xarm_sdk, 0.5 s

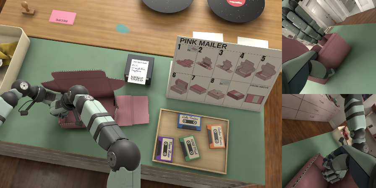R 544 45 99, 0 -1 -100, -4 100 -1, 0, tips 13 34 105, 18 45 106, 3 46 105, -11 49 102. L 603 71 16, -4 -20 -98, 9 97 -21, 5, tips 12 -31 104, 18 -50 105, 4 -48 104, -11 -47 101. Base. Camera 224 -263 1100, 38 0 -92, 1 -100 1
right.set_servo_cartesian([544.0, 44.6, 98.9, -179.7, -0.2, -178.0])
right.set_gripper_position(0)
right.move_thumb(12.7, 33.8, 105.1)
right.move_index(17.9, 44.9, 106.3)
right.move_middle(2.9, 46.0, 105.5)
right.move_ring(-10.7, 49.2, 101.9)
left.set_servo_cartesian([603.2, 71.0, 16.2, -168.0, -1.0, 174.7])
left.set_gripper_position(56)
left.move_thumb(12.4, -31.1, 104.2)
left.move_index(17.9, -50.1, 105.0)
left.move_middle(3.9, -48.1, 104.3)
left.move_ring(-10.6, -46.9, 101.4)
base.move(0.0, 0.0, 0.0)

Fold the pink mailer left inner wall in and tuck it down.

right.set_servo_cartesian([542.8, 59.6, 92.7, -179.9, 0.0, -178.0])
right.move_thumb(15.6, 59.5, 93.9)
right.move_index(16.4, 28.9, 99.4)
right.move_middle(3.6, 36.2, 101.9)
right.move_ring(-10.7, 42.0, 101.9)
left.set_servo_cartesian([603.2, 70.9, 16.4, -167.9, -0.9, 174.7])
left.set_gripper_position(0)
left.move_thumb(12.3, -42.1, 100.6)
left.move_index(17.5, -45.4, 103.1)
left.move_middle(4.1, -44.2, 102.5)
left.move_ring(-10.5, -45.6, 100.9)
